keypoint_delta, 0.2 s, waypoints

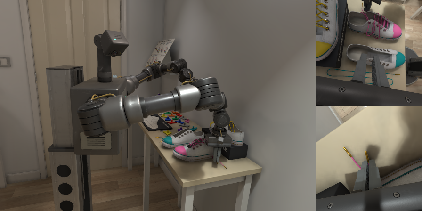R 297 478 874, 0 100 0, -100 0 -2, 2. L 202 293 1131, 13 81 -58, -98 0 -22, 12. Base. Camera 507, 1 25 97, 100 -4 0

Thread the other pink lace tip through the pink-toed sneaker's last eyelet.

R500488501495499501504499500 L502500500500500499500500499 B500500500
